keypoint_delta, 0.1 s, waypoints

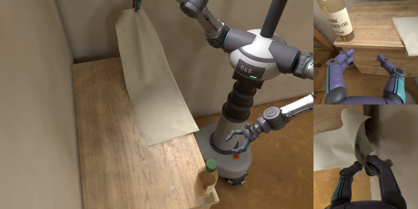R -84 633 1016, -22 97 8, -23 -14 96, 0, tips 0 -5 96, 8 3 96, -8 3 97. L 267 830 475, -80 50 -32, -29 13 95, 40, tips 0 27 96, 8 -25 97, -8 -26 97. Camera 1790, 0 78 62, 100 0 0

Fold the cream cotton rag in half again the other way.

R513489459498500495495500494t500529476i500479486m500477483 L500501500500497496497498505t500500500i500500500m500501500
